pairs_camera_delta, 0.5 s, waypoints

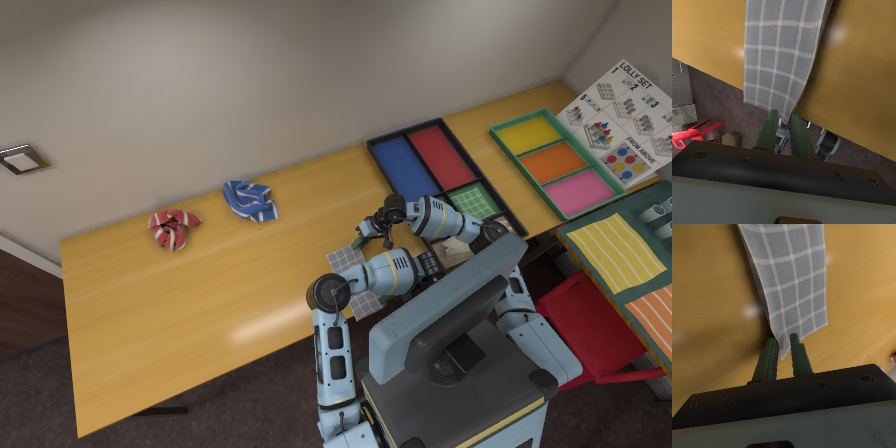R 75 74 1200, -51 58 64, -76 5 -65, 18. L 158 241 1110, -50 57 65, 76 -6 64, 18. Base. Camera 1943, 4 -46 -89

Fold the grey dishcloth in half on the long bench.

R: position x=+7 y=-9 z=-11 rotation rx=+0.0 ry=-0.1 rz=+0.0 grip=+6 | L: position x=+7 y=-9 z=-9 rotation rx=+0.0 ry=-0.3 rz=-0.4 grip=+4 | base forward=+0 left=+0 turn_left=+0.0
